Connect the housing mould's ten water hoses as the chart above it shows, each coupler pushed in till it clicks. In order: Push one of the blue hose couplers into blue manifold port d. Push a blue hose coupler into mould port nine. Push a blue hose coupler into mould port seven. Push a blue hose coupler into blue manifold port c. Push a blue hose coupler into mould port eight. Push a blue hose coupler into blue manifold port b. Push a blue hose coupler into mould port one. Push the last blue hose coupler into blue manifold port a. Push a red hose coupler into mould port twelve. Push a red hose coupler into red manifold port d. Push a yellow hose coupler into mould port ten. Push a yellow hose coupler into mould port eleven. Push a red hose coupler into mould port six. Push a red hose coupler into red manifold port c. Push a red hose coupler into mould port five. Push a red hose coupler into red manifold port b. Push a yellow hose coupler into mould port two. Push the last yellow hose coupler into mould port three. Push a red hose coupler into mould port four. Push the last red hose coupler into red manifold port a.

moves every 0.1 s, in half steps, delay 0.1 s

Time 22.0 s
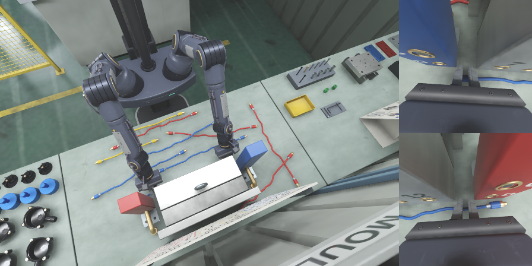C568 R452753274522582447408500461012e422640348 L542753312523582447408500461013e512641385

R480498544 L482500536
R483496543500500500508 L486496533500500500507
R485480535 L489480528
R491462522500500500514 L494462519500500500513
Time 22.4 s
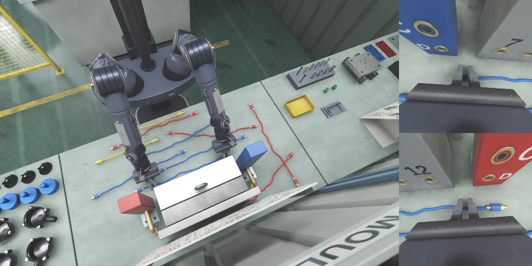C568 R448752283522582447408500461012e429637354 L539752318523582447408500461013e501638384

R495456511 L496456511
R498462506 L498462506
R499478502 L499478502
hold
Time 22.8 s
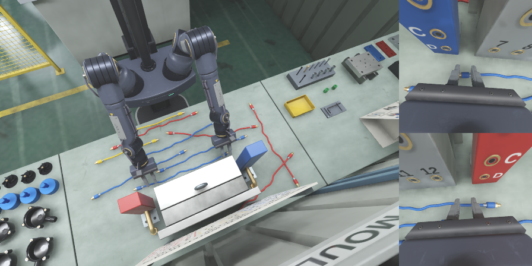C568 R447745286522582447408500461026e424631358 L538745321523582447408500461026e504632390

hold
R499498502
hold
R497496501500504500500 L499496504500496500500
R497496501500510500500 L499496504499492502500
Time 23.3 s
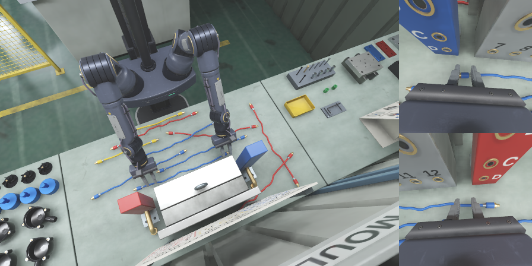C568 R447744286522582447408500461026e422630358 L538744321522582447408500461026e505631392

R496492501501516498500 L499492502499484502500
R494488500503524499500 L499490502499476502500
R490484499503532499500 L497488503499470502500
R491482501502536501500 L498488506501466504500
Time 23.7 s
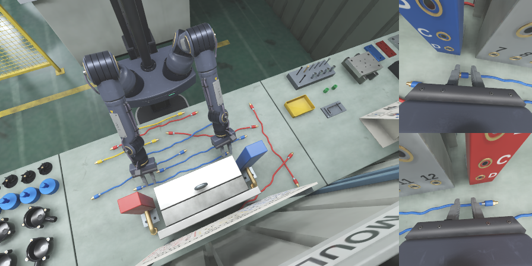C568 R446742285517582445404501472026e425629360 L538742321527582450413499451026e502630391

R489482501502536501500 L499486504501464504500e485498500
R488482498501538498500 L499484504499462504500e484498499
R486484498501538498500e517502512 L497484503499462504500
R486484498503538499500e514502509 L497484503499462504500
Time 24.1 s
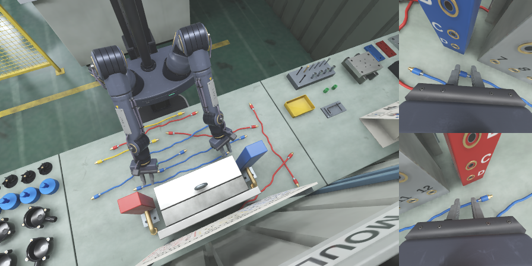C568 R444739285503583444400502498026e431629365 L538740321536583458428497431026e497630391

R486484498503538499500e513504506 L499486504497462503500
R484488499501540498500e517508505 L498486506497462503500
R482490499501540498500e516510501 L496486507497462503500
R482490497501538498500e517512499 L496488507499462504500
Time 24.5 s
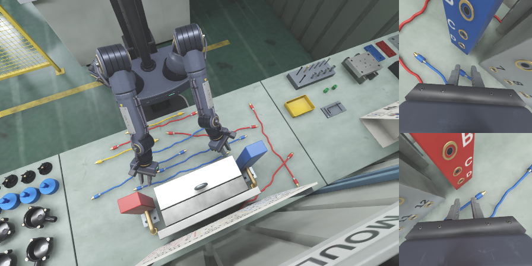C568 R441736284489584447403503525026e434629367 L538737322544584468450493414026e493630390

R480494496501538498500 L495492509499462504500
R480500498501538498500 L495496509497464501500
R482504499501538498500 L495502509497464501500
R482506499501538496500 L494506506497464503500
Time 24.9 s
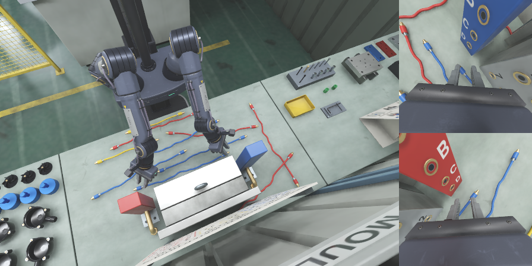C568 R438735283476584452414504551026e437632367 L537736323550584479475491404026e489631388

R482508499501538496500 L496510507495462503500
R484510499501538498500 L496510507496462501500
R485512500501538498500 L498512506497464501500
R485512500501538498500 L498512506497464501500
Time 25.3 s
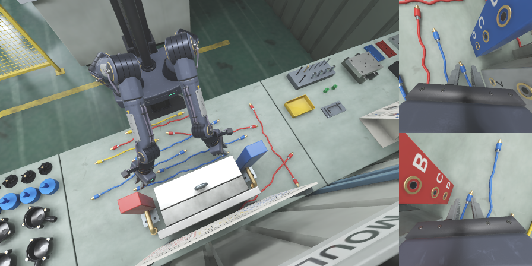C568 R434737283465585461432505573026e440637364 L536738325552585491502488401026e485635384

R487514500499538497500 L498512506496464501500
R489514501499536497500 L496512505496464501500
R489512501499532497500 L499510504496468501500
R492510500501528498500 L499508504497472501500
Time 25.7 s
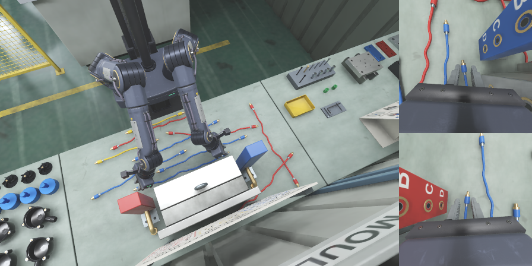C568 R432740282458586472454507589026e443643361 L536740325552585503528486405026e484640381

R496508501501520498500 L499504504497480501500
R496506501500512500500 L499504504498488499500
R497500501498506499500 L499502504498494499500
hold
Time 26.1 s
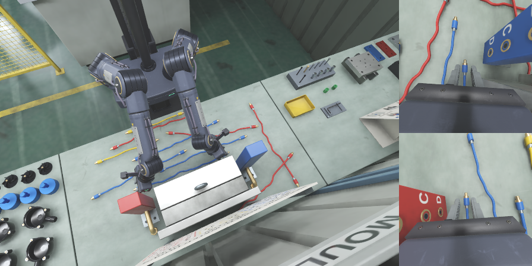C568 R430743282455586479469507595026e444647358 L536742326551585509542484411026e483643378

hold
hold
R501512503 L501512498502498501500
R501528503 L501526496504496501500
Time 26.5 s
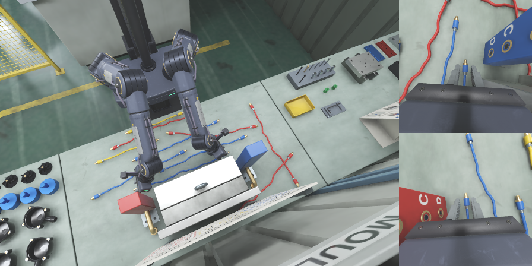C568 R430742282455586479470507595026e444647358 L536742326551586509543484411026e483644378

R502542501502498501500 L501540496506496502500
R500544500 L503542497504496501500
R500534500 L503536499
R502522501 L500524500
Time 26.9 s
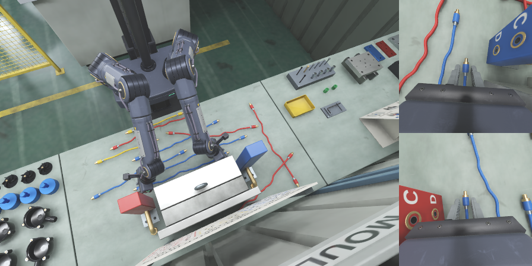C568 R431750282454586479469506595026e445651356 L536750325550586514546487412026e485650374

R501510503 L499510502
hold
hold
R499502502500500500474 L499502502499500502474
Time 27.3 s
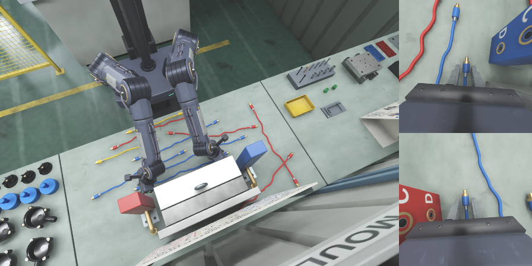C568 R431753282454586479469507595026e446653355 L536753324550586514546487412026e485653373

hold
L499502502500500500500
hold
L500500500
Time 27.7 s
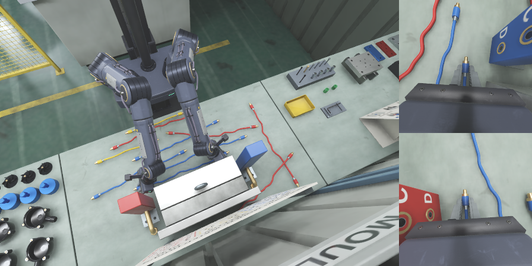C568 R431753282454586479469506595016e446654355 L536753325549586514546488412016e485653373

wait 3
R499494502 L497494501
R503486503 L496484501
R505466506 L491466501
R506446508 L489448503
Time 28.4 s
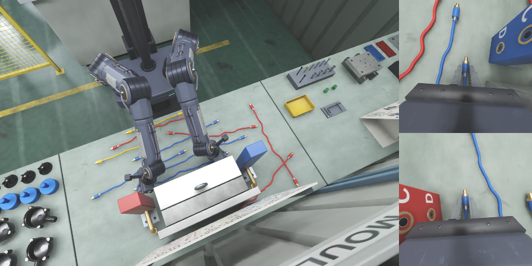C568 R431752282454586479469507595015e446653355 L536752324549586514546488412015e485652374

R510426509500498500500 L491430501500502500500
R512416508500494500500 L493418502502506501500
R519416508500486500500 L499418502502514501500
R524422511500480500500 L503426503502520501500
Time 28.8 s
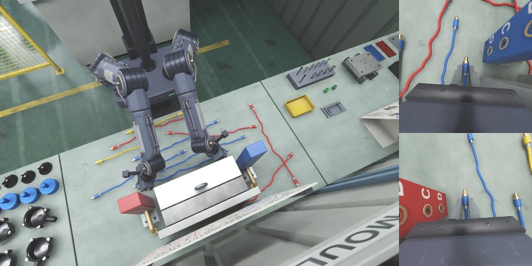C568 R433739283455586478467507594015e444644360 L534739324550586513544488411015e484644378

R535436515502472501500 L507442504502528501500
R545446518502466501500 L508452502502534501500
R550454520502462501500 L510458503502538501500
R554456521502462501500 L511458505502540501500e527460540
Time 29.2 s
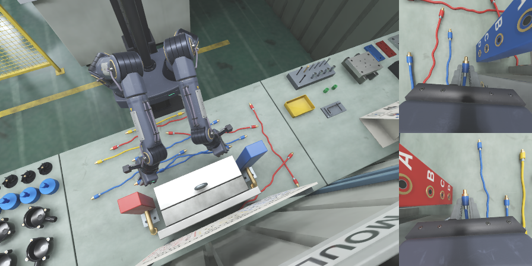C568 R440725286460587470449506586015e441635367 L535726325551586505527489404015e485634385

R556464522502462501500 L513462506504540501500e534462540
R557470524500462500500 L517466507504538501500e532466537
R559476525500462500500 L519474508502536501500
R563482526502460501500 L522484509502538501500
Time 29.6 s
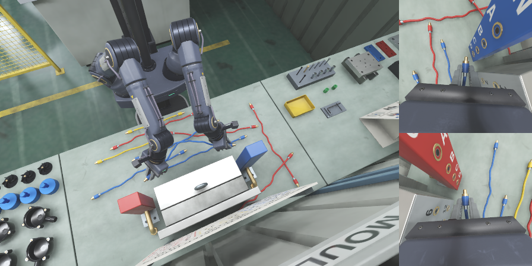C568 R451717290469587461428505569015e439628374 L538718325550586492499492400015e491626394

R564490524501462503500 L522500509502540501500
R566496524500462500500 L522512509503540499500
R563504526500462500500 L519524508503538499500
R561510525502462501500 L513532506503538499500
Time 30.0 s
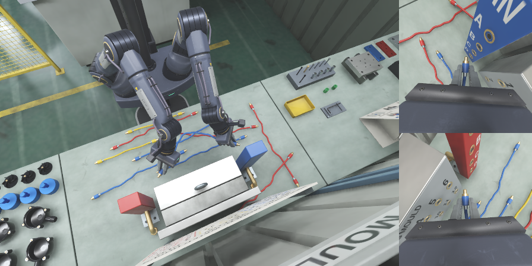C568 R465715295480587454411504546015e439626379 L543718327546586480470494405015e497622400

R561520525501460503500 L511536505503538499500
R559526525500460500500 L509536505503538499500
R556532523500462500500 L507536504503538499500
R554536523500462500500 L505538506503540499500
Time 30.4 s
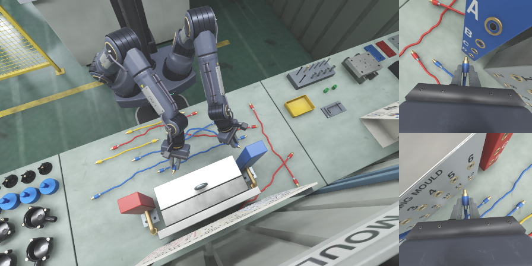C568 R478719300492587451402502519015e440626380 L546725328540586470446496416015e504622401

R548540521500462500500 L505538504503540499500
R546544520500460500500 L505540504501538498500
R544548520499460502500 L505540504501538498500
R542550519499462502500 L503538503501538498500
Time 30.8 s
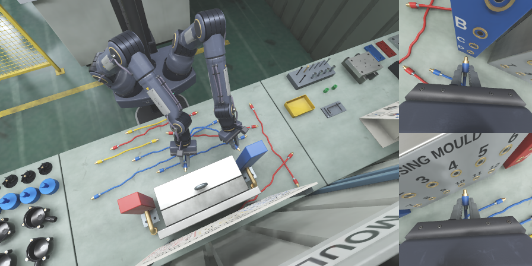C568 R489728304506587450400502491015e442629378 L548734328531586461424498435015e512625401

R537546516500466500500 L501534503501536498500
R527538513500472500500 L501528503501530498500
R518528510500478500500 L499518502501520498500
R510516507500486500500 L499510502500512500500
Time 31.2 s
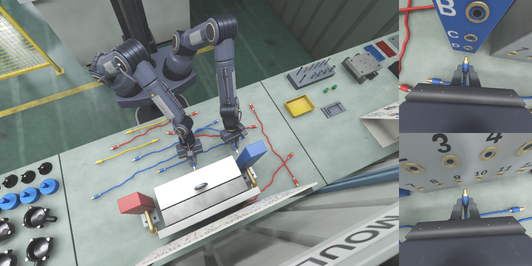C568 R497738307517587453406500467015e445633374 L549742328522586455410500456015e523629402

R503506503
hold
L497498501500502500500
R497498501 L497498501
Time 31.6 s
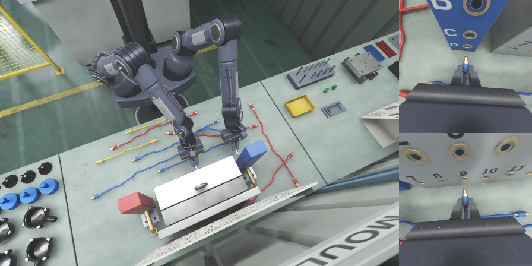C568 R499740308520587454408500461015e445634373 L549743329519586454408500461015e526631403

hold
hold
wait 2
L496498501
hold
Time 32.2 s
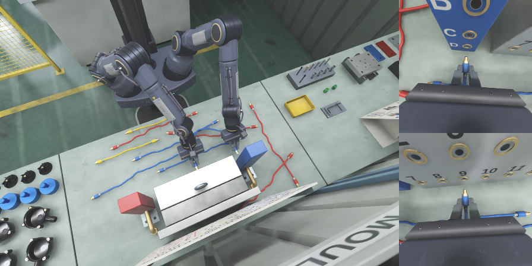C568 R499740308519587454408500461015e445634373 L549743329519587454408500462015e526631404

hold
hold
R500498492 L502498492
R506498481 L507496483
R509498471 L510498474
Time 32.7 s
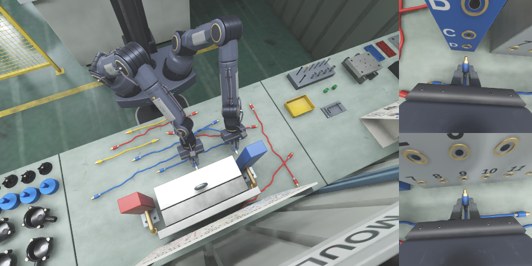C568 R499740307519587454408500461015e445635372 L549743328519587454408500462015e526631403

R511498470 L511498470
R511496472 L509498471
R507496477 L509496478
R506496481 L508498480
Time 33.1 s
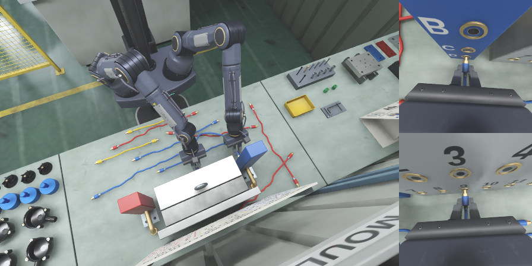C568 R501740301519587454408500461015e445638368 L551743322519587454408500462015e530635402

R508498475 L510498476
R508498475 L510498476
R508498475 L510498474
R507498479
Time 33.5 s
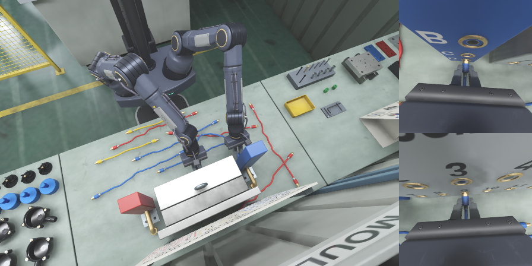C568 R502740299519587455408500461015e445640365 L552743320518588455408500462015e532638401

hold
hold
L505496483
R504496489 L504496489
R500496494 L502496494
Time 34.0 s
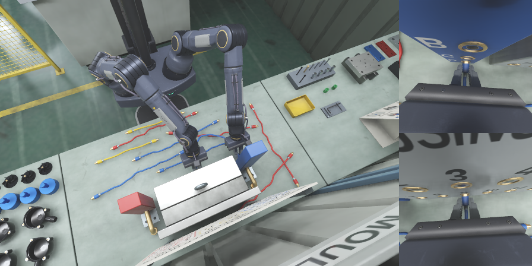C568 R502740299518588456408500461015e444641364 L552743320518588456408500462015e532638401

R498496499 L497496501
R496496505 L496496505
R496496505 L496496507
hold
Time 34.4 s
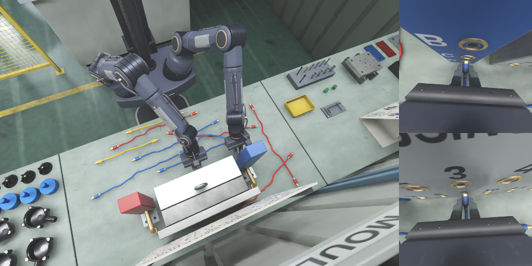C568 R502740299519587454408500461015e445639365 L552743320519587454408500462015e531637401

hold
R494496505500500500511 L496496505500500500511
hold
hold
hold
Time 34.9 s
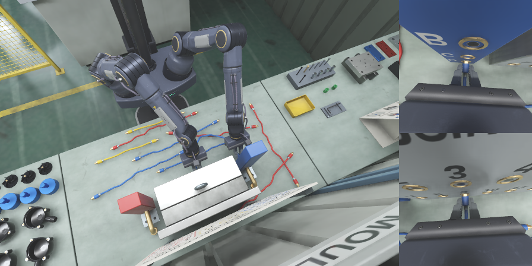C568 R502740299520587454408500461015e445639366 L552744320519587454408500462018e531636401

R496496505
hold
L497498501
R496492505 L497492503
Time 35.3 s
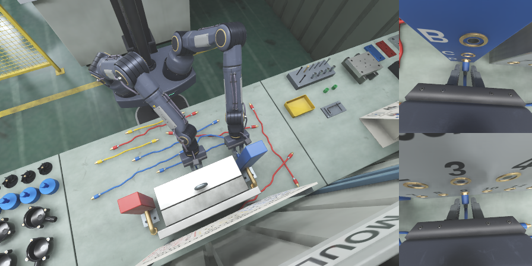C568 R502740299519587454408500461026e445639366 L552743320519587454408500462026e531636402

R493484508500502500500 L495484509501498498500
R488474511500506500500 L494476513501494498500
R484468512500512500500 L493470517500488500500
R476464511501520498500 L499470518500480500500
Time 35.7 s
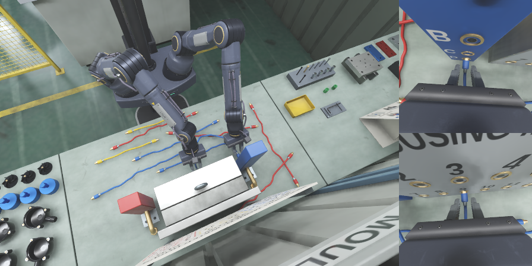C568 R500736301518587454407500464026e444637368 L552740322521587454409500459026e529633403

R469466511501526498500 L500474521500472500500
R462470507499534497500e498482527 L504478522500466500500
R459476504498536499500e503490524 L506486523500464500500
R458480502500538500500e507492523 L507492523501462498500
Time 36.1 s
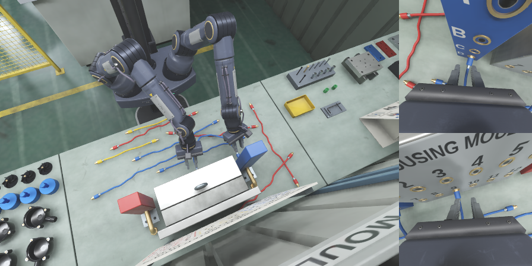C568 R494730303509586451401502484026e443632374 L552735326529587459419500441026e520628403

R457482503501538498500 L509494524501460498500e458494481
R455488503501538498500 L509496524500460500500
R453490504500540500500 L510498528500460500500
R455494505500538500500 L507500525500462500500
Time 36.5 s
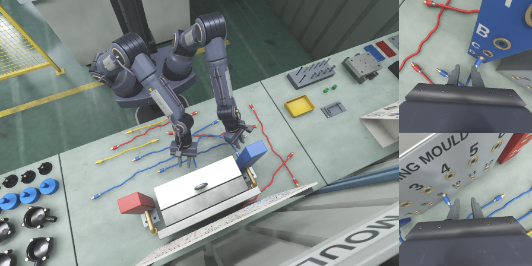C568 R486727303498587450400503508026e444630379 L554734331539587468437500423026e512626399

R455498505499538497500 L507502525500460500500
R453504502499538497500 L509502526501460498500
R453508504498540499500 L507504525501460498500
R455514505500540500500 L507506525500462500500
